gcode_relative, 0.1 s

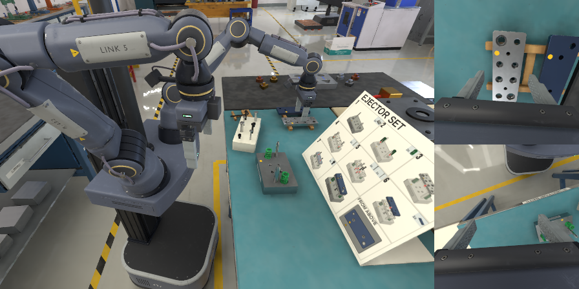R 302 -242 281, 0 0 -100, 0 100 0, 110. L 588 325 63, 0 0 -100, -23 97 0, 78. Base. Camera 433 -616 589, -19 76 -62, 97 22 -2

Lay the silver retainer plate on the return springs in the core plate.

T2 G91 G1 X0.7 Y-0.1 Z-8.8 A0.2 B0.0 C0.4 S77.7
